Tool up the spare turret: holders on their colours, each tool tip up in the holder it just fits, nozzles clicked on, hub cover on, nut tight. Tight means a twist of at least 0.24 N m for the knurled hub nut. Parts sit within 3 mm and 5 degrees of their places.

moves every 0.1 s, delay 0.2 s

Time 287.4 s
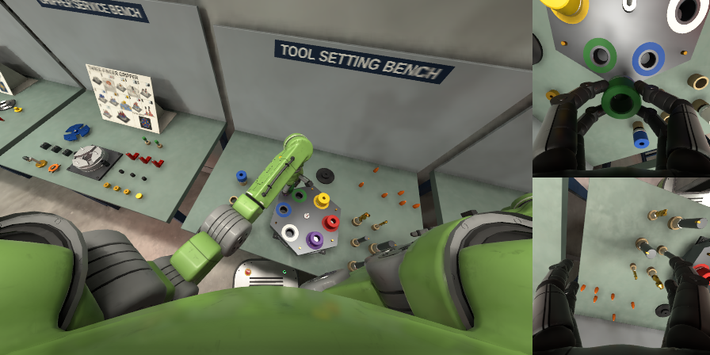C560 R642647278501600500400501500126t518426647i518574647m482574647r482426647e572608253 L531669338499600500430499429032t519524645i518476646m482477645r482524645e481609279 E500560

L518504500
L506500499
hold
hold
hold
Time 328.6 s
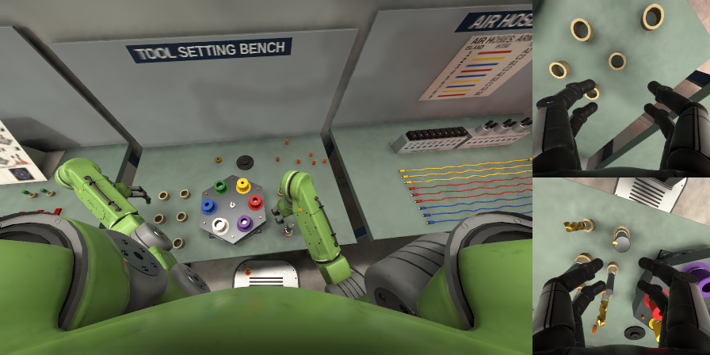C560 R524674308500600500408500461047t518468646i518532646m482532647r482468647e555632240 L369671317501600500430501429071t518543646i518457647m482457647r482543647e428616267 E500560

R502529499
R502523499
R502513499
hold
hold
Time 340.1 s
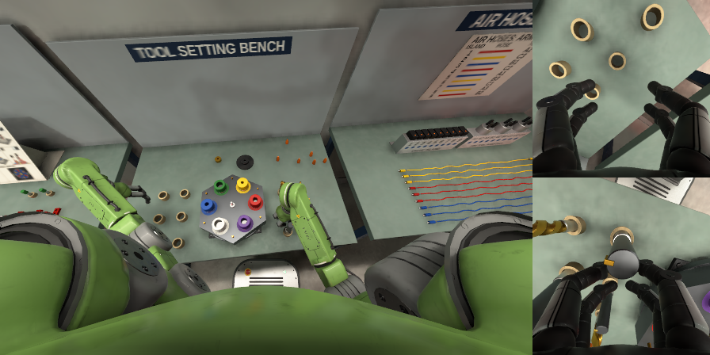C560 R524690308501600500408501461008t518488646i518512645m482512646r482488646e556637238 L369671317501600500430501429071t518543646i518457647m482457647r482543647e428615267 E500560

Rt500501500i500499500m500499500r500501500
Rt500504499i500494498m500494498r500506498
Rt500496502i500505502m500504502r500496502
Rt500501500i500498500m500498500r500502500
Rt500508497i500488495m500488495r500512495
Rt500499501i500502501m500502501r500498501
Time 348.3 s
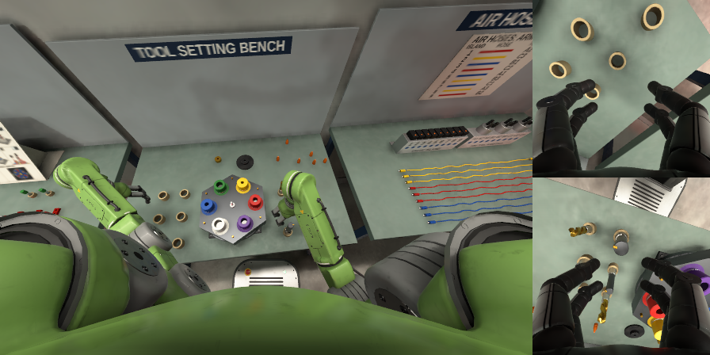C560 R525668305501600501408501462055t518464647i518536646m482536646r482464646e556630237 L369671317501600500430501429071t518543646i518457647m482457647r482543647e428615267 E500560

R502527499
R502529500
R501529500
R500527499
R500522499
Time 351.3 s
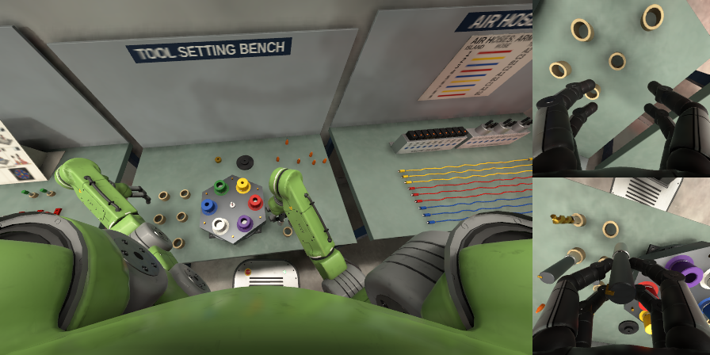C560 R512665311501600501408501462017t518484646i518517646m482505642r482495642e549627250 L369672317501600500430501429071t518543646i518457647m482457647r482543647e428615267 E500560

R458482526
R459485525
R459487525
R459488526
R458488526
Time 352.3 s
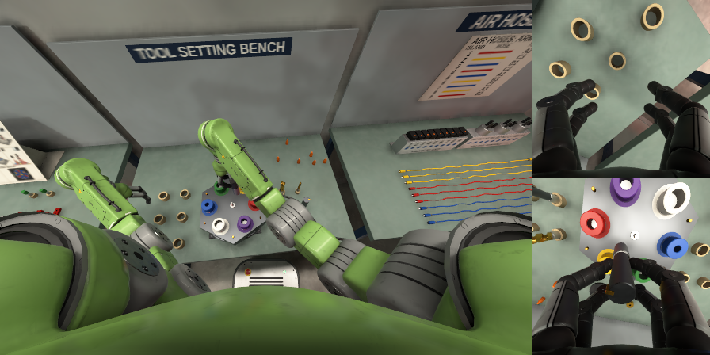C560 R467652338502600500408502461017t518484646i518517646m482505642r482495642e517614284 L369672317500600500430500429071t518543646i518457647m482457647r482543647e429615266 E500560

R470505518
R481509511
R492507504
R499501501
hold
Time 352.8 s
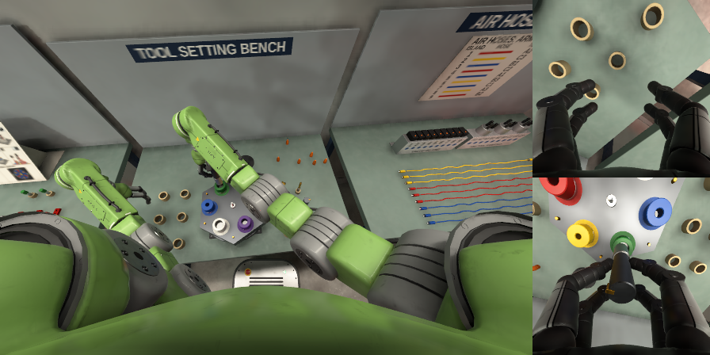C560 R448655349502600500408502461017t518484646i518517646m482505642r482495642e503603295 L369672317501600500430501429071t518543646i518457647m482457647r482543647e430615266 E500560

hold
hold
hold
R502503499
R502508498
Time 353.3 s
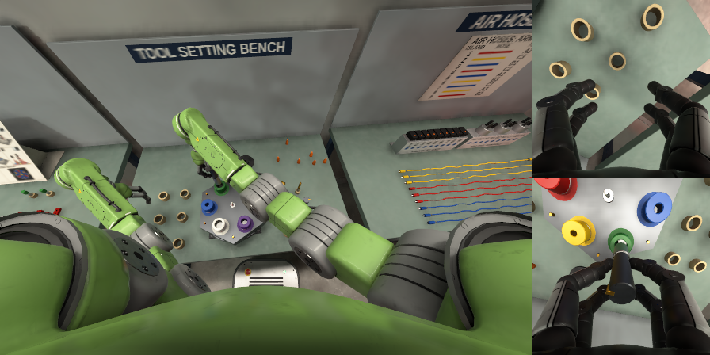C560 R447655350501600501408501461017t518484646i518517646m482505642r482495642e502604295 L369672317501600500430501429071t518543646i518457647m482457647r482543647e429615266 E500560

R503511498
R502512498
R502513498
R501513498
R501513498
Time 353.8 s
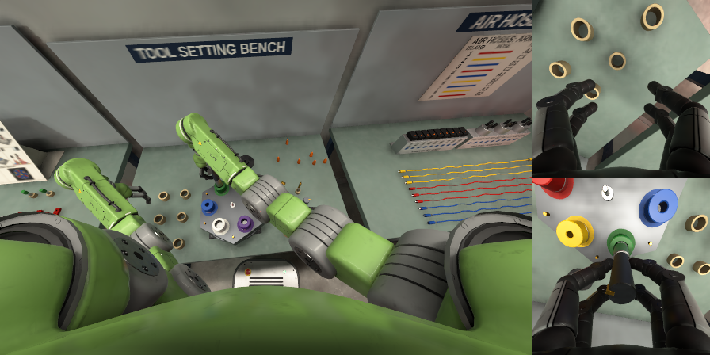C560 R448661350501600501408501461017t518484646i518517646m482505642r482495642e503605295 L369672317501600500430501429071t518543646i518457647m482457647r482543647e429615266 E500560

R501511498
R502508498
R501504498
hold
R501500499
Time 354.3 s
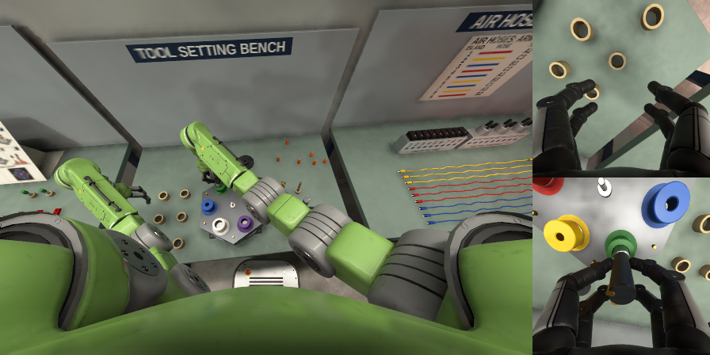C560 R447669350501600501408501461017t519484646i518517646m482505642r482495642e503607294 L369672317501600500430501429071t518543646i518457647m482457647r482543647e429615266 E500560

hold
hold
R502501499t500518492i500473487m500484491r500516491
R502500499t500506498i500490497m500494498r500506498
R502499498t500499500i500501500m500501500r500499500
R502496498t500499500i500501500m500501500r500499500
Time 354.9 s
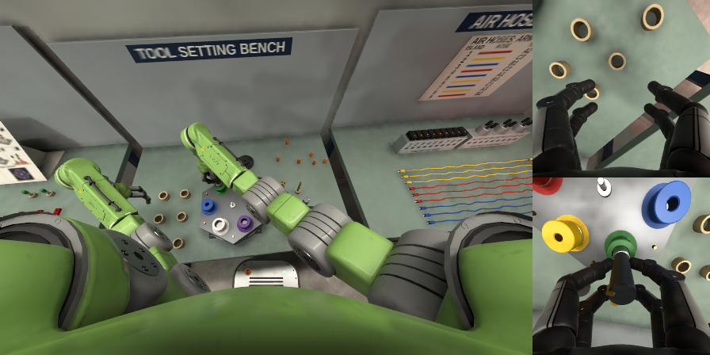C560 R447669350501600500408501461017t519484646i518517646m482505642r482495642e503607295 L369672317501600500430501429071t518543646i518457647m482457647r482543647e429615266 E500560

R502483499t500499500i500502500m500501500r500499500
R502469500t500498500i500502500m500502500r500498500
R504460498t500495500i500505500m500508501r500492501
R510458494t500488500i500511500m500517503r500483503
R523467488t500484500i500514500m500523503r500477503
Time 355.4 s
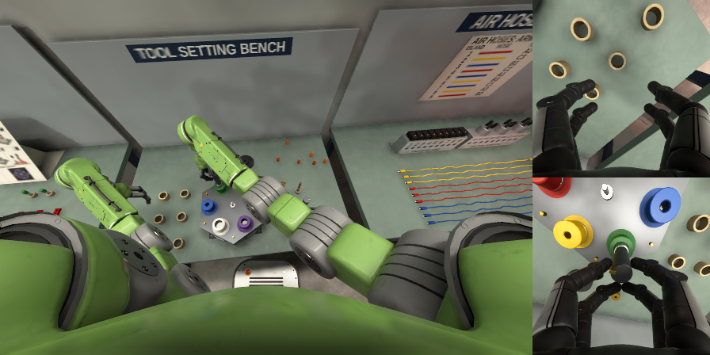C560 R448658350500600501408501461025t519480646i518521647m482509643r482491643e503606295 L369672317501600500430501429071t518543646i518457647m482457647r482543647e429615266 E500560

R537479482t500489500m500520503r500480503
R547492477i500506500
R552501475m500506501
R553507475m500503500r500497500
R551511477
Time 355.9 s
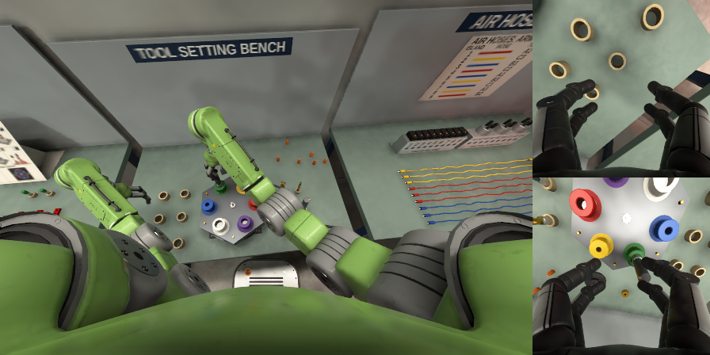C560 R467648341499600502408500461053t519465646i518534647m482533646r482467646e517614285 L369672317501600500430501429071t518543646i518457647m482457647r482543647e429615266 E500560

R551514477
R551516477
R551517476
R550518475
R550518476
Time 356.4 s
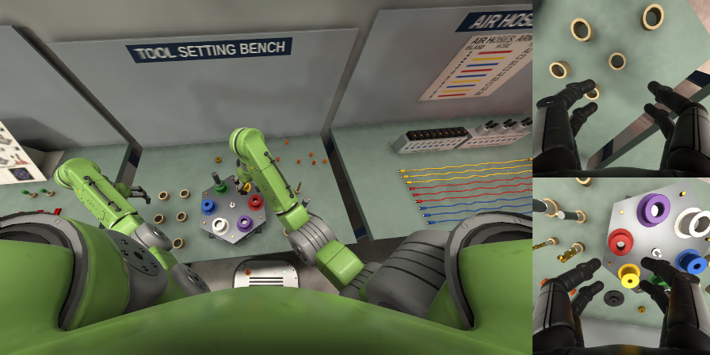C560 R492655330499600501408500461053t519465646i518535647m482535646r482465646e533621272 L369672317501600500430501429071t518543646i518457647m482457647r482543647e429615267 E500560

R549517477
R551516476
R552516476
R551516477
R550516476
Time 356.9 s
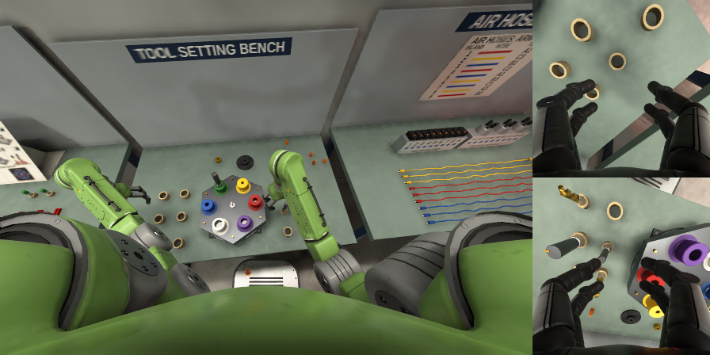C560 R518663318500600501408500461053t519465646i518535647m482535646r482465646e549628253 L369672317501600500430501429071t518543646i518457647m482457647r482543647e428615267 E500560

R549515476
R546514479
R534517484
R520522489
R509528495
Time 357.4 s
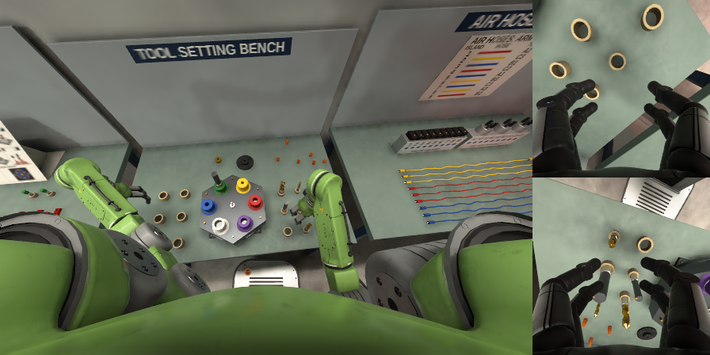C560 R545672306500600501408500461053t519465646i518535647m482535646r482465646e554632232 L369672318501600500430501429071t518543646i518457647m482457647r482543647e428615267 E500560

R503532500
R501532500
R500529499
R500517499
hold
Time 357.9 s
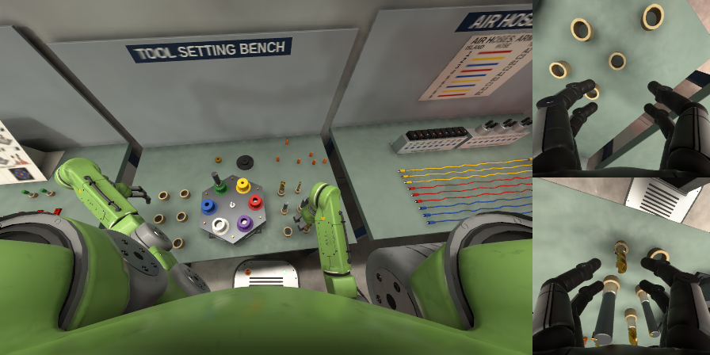C560 R547689305501600500408501461053t519465646i518535647m482535646r482465646e554637229 L369672317501600500430501429071t518543646i518456647m482457647r482543647e428615267 E500560

R501500498
hold
Rt500503500i500497500m500498500r500502500
R501500499t500508500i500491500m500492500r500508500
R501501498t500512500i500488500m500488500r500512500
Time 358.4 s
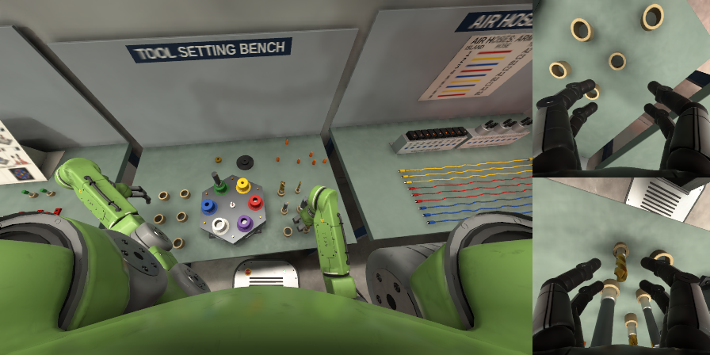C560 R547690305501600500408501461053t519465646i518535647m482535646r482465646e554637228 L369672317501600500430501429071t518543646i518457647m482457647r482543647e428615267 E500560

Rt500512500i500488500m500488500r500512500
Rt500512500i500487500m500488500r500512500
Rt500512500i500487500m500488500r500512500
Rt500510500i500489500m500488500r500512500
Rt500504498i500493497m500494498r500506498
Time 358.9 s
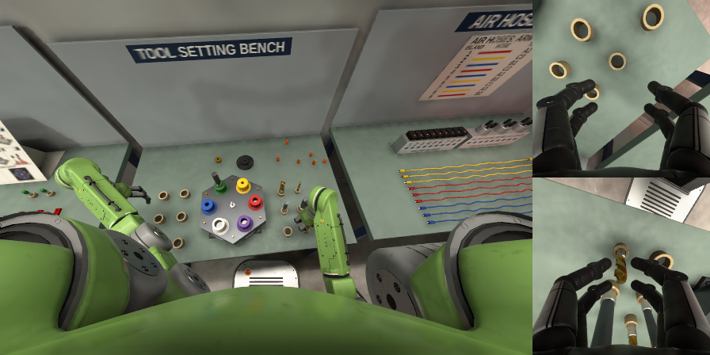C560 R547690305501600500408501461017t519484647i518517647m482518647r482482647e554637228 L369672317501600500430501429071t518543646i518457647m482457647r482543647e428615267 E500560

Rt500509495i500485493m500487494r500513494
Rt500515492i500477488m500481490r500519490
Rt500517493i500477489m500482491r500518491
R501497499
R501489499
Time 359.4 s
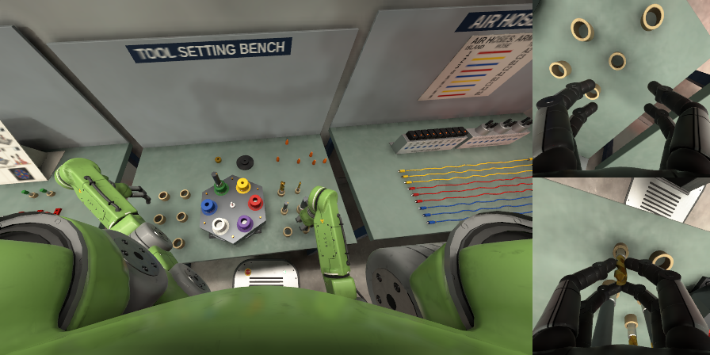C560 R547690305501600500408501461008t519487645i518512646m482506642r482494642e554637228 L369672317501600500430501429071t518543646i518457647m482457647r482543647e428615267 E500560

R499480500
R492470501
R483464502
R471465505500501500500
R459470507499502500500
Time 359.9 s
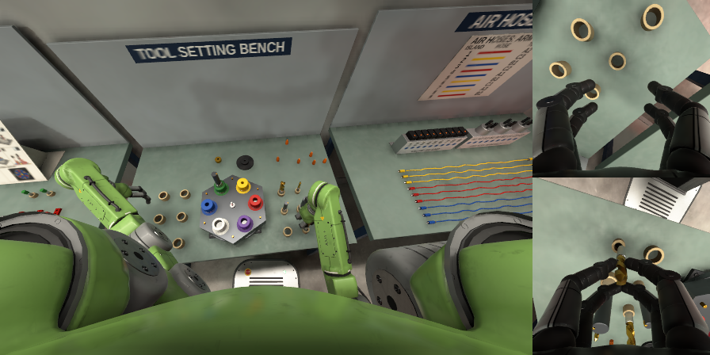C560 R543678306501600501408501461008t519488646i518512646m482505642r482495642e555634231 L369672317501600500430501429071t518543646i518457647m482457647r482543647e428615267 E500560

R453475509499502500500
R450479511
R450482510500502501500
R450485507
R450486507500502501500
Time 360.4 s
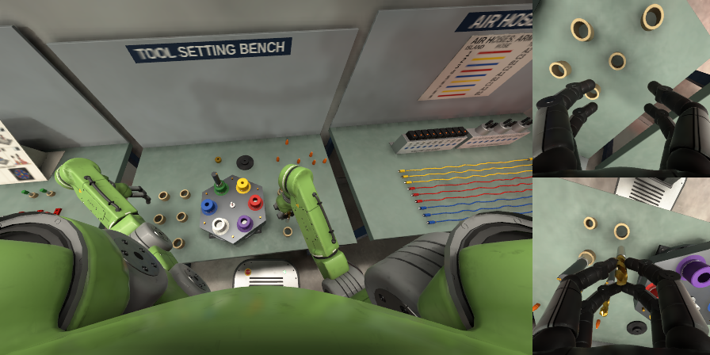C560 R518665311502600501406502465008t519488646i518512646m482505642r482495642e552630246 L369672317501600500430500429071t518543646i518457647m482457647r482543647e428615267 E500560

R450487508500502501500
R449489509
R449490510500502501500
R448491510
R446491510500502502500
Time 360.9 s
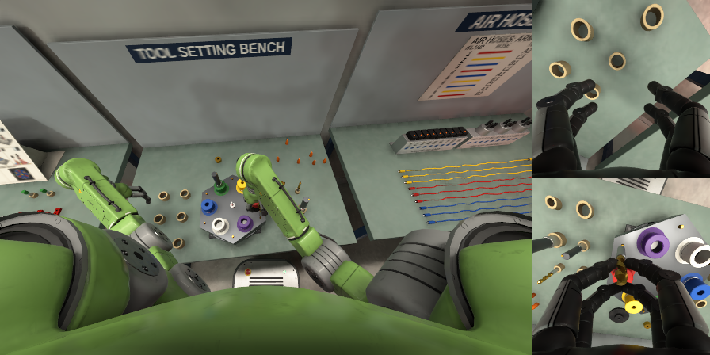C560 R490659316502600500405502468008t519488646i518512646m482505642r482495642e538625262 L369672317500600500430501429071t518543646i518457647m482457647r482543647e428615267 E500560

R446490510
R448488510501502501500
R449489510501502501500
R449491510501502502500
R449493509
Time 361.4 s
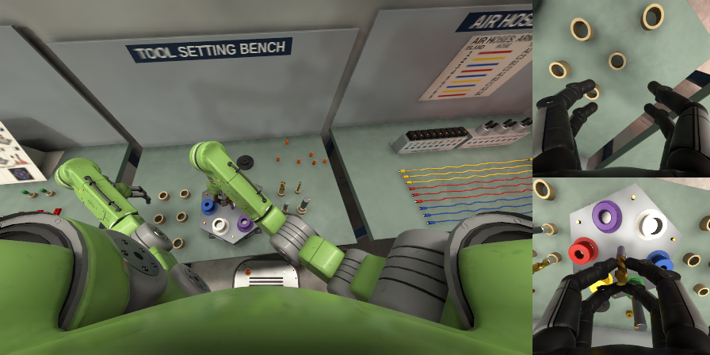C560 R463655321502600500404502471008t519488646i518512646m482505642r482495642e521621273 L369672317500600500430500429071t518543646i518457647m482457647r482543647e429615266 E500560

R452496508500501501500
R462502506500502501500
R474506504
R488504502
R498500500501500502500
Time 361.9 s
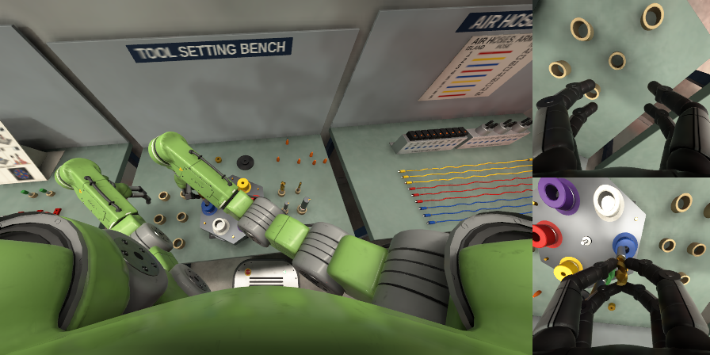C560 R439655325503600499404502474008t519488646i518512646m482505642r482495642e501612282 L369672317501600500430501429071t518543646i518457647m482457647r482543647e430615266 E500560

hold
hold
hold
Re503485498
hold
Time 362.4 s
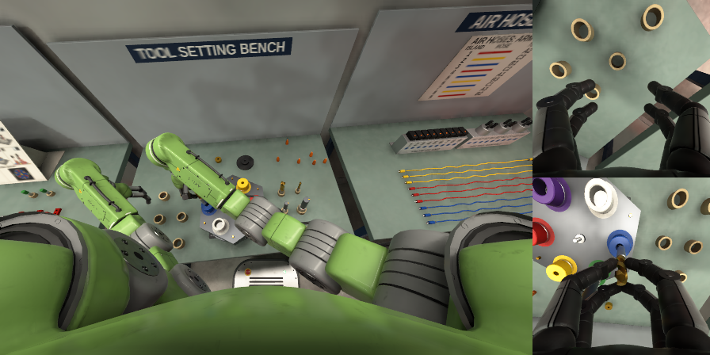C560 R437656326501600500403501474008t519488646i518512646m482505642r482495642e499612283 L369672317501600500430501429071t518543646i518457647m482457647r482543647e429615266 E500560

hold
R503504499
R504510500
R504513500
R502513500
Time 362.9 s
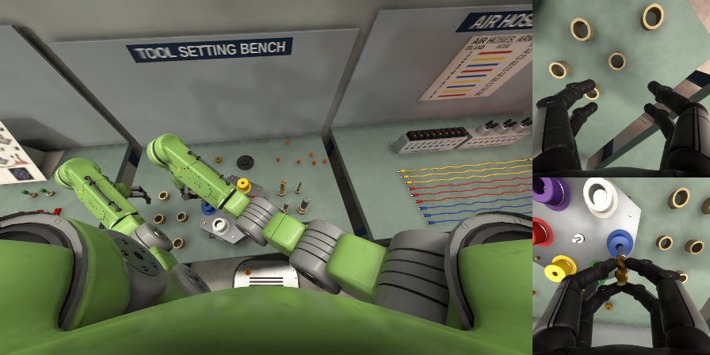C560 R437657326501600500403501474008t519488646i518512646m482505642r482495642e499612283 L369672317501600500430501429071t518543646i518457647m482457647r482543647e429615266 E500560

R501514499
R501515498
R501515498
R501513498
R502508499
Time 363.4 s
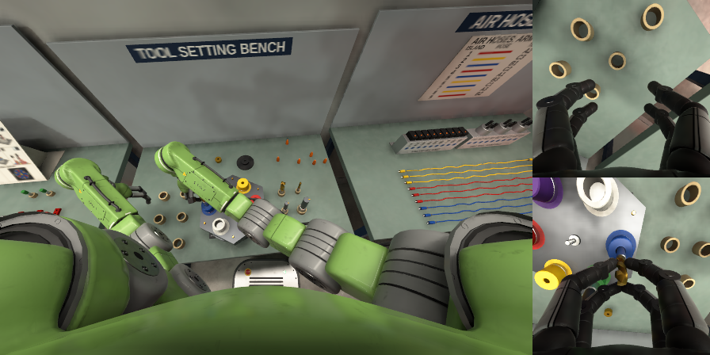C560 R437667326501600500403501474008t519488646i518512646m482505642r482495642e501615282 L369672317501600500430501429071t518543646i518457647m482457647r482543647e429615266 E500560

R502505499
R502502499
hold
hold
hold
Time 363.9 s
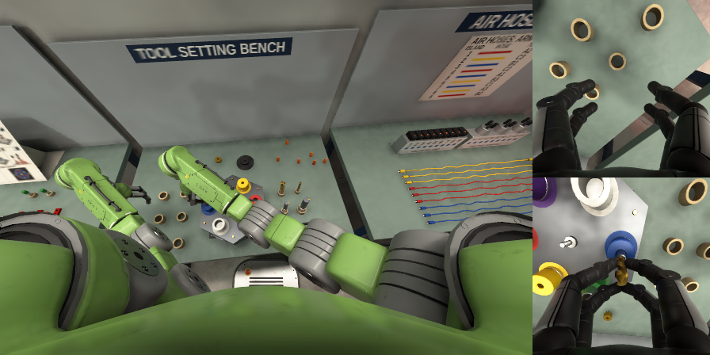C560 R437669326501600500403501474008t519488646i518512646m482505642r482495642e501616282 L369672317501600500430501429071t518543646i518457647m482457647r482543647e429615267 E500560

Rt500508496i500488495m500493497r500507497
Rt499500500i500499500m500499500r500501500
R502499499t500499500i500501500m500501500r500499500
R502496499t500499500i500502500m500501500r500499500
R503484499t500498500i500502500m500502500r500498500
R505469499501499500500t500498500i500502500m500502500r500498500
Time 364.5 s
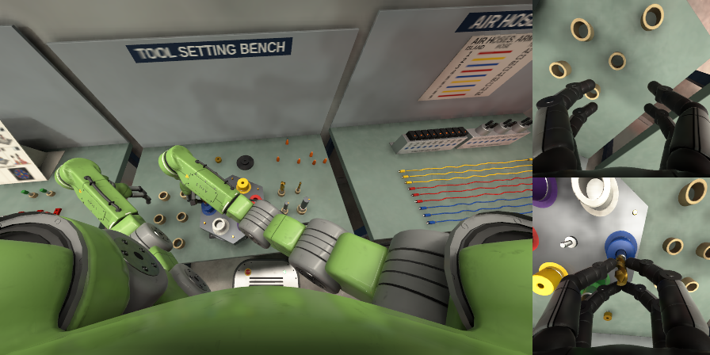C560 R438669326501600500403501474012t519486646i518514646m482507643r482493643e501616282 L369672317501600500430501429071t518543646i518457647m482457647r482543647e429615266 E500560

R515461499500496500500t500491500i500508500m500511502r500489502
R528461498500492500500t500486500i500513500m500518503r500482503
R542470498500489500500t500482500i500518500m500523503r500477503
R552481499499486499500t500484500i500517500m500521502r500479502
R556491500499485499500
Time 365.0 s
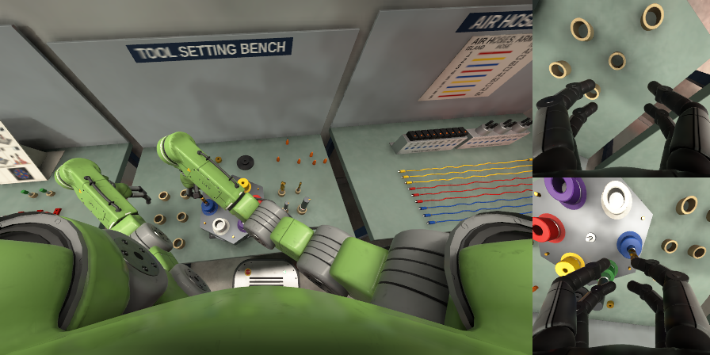C560 R449651326500600501407500464038t519472646i518527647m482523646r482477646e508616281 L369672317501600500430501429071t518543646i518457647m482457647r482543647e429615266 E500560

R556497500500484499500m500508500r500492500
R556503500500484498500
R556508500499484498500
R556510500499484498500
R556511500500484498500
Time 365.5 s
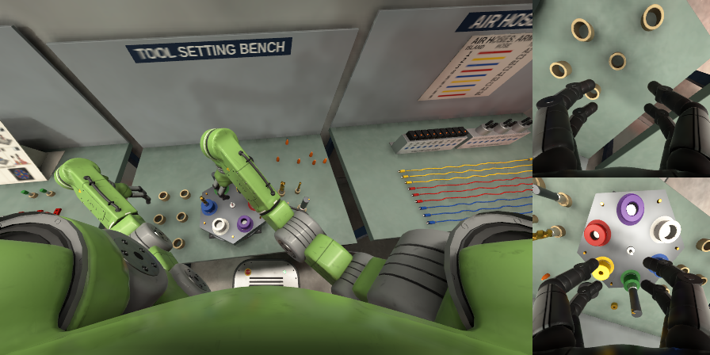C560 R478650326499600501422500438059t519462646i518538646m482537647r482463646e528617273 L369672317501600500430501429071t518543646i518457647m482457647r482543647e428615267 E500560

R555512499500485499500
R555513498500485499500
R555514498500484499500
R554514498500484499500
R554513499500484499500
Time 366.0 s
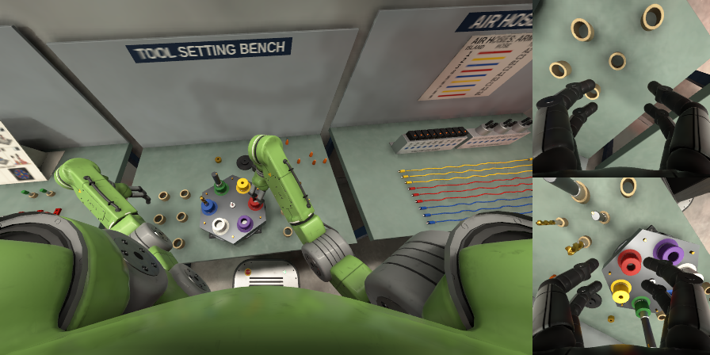C560 R504656326499600501440501420060t519462646i518538646m482538646r482462646e541620264 L369672317501600500430501429071t518543646i518457647m482457647r482543647e428615267 E500560

R554513499500485498500
R554513500500485498500
R551513500500486499500
R538515499500490499500
R524518498500493499500
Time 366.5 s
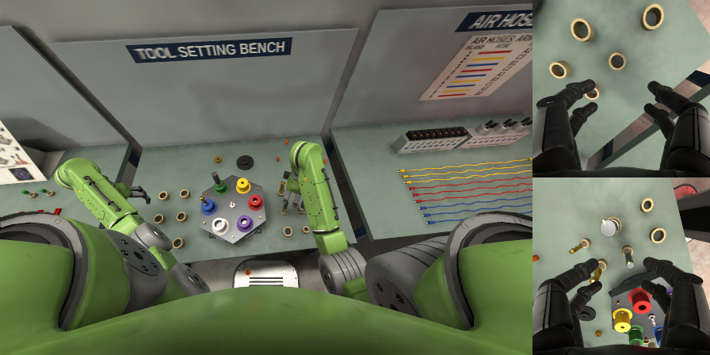C560 R533663326500600501466501406060t519462646i518538646m482538646r482462646e550623254 L369672317501600500430501429071t518543646i518457647m482457647r482543647e428615267 E500560

R511524499
R503530499
R501533499
R501533499
R501531499
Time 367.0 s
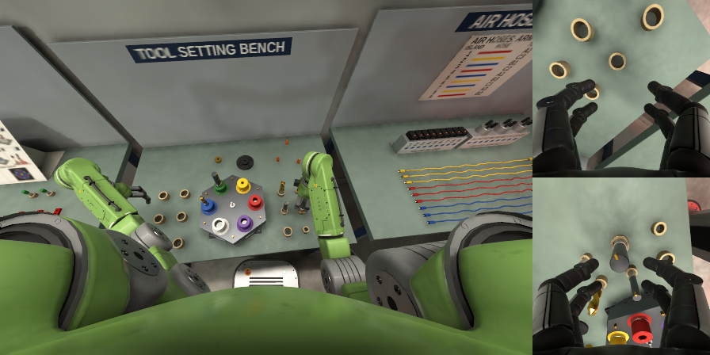C560 R541677326500600500474500403060t519462646i518538646m482538646r482462646e552627251 L369672317501600500430501429071t518543646i518457647m482457647r482543647e428615267 E500560

R502526499
R502515499
hold
hold
hold
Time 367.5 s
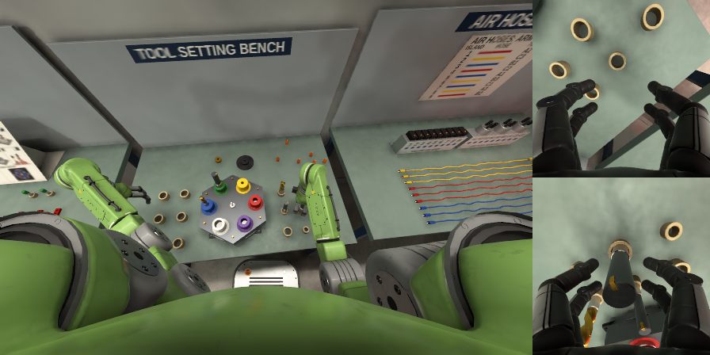C560 R541690326500600500474500403060t519462646i518538646m482538646r482462646e552632250 L369672317501600500430501429071t518543646i518457647m482457647r482543647e428615267 E500560

R500501500t500503500i500497500m500497500r500503500
R499503501t500508500i500492500m500492500r500508500
Rt500512500i500488500m500488500r500512500
Rt500512500i500488500m500488500r500512500
Rt500512500i500488500m500488500r500512500
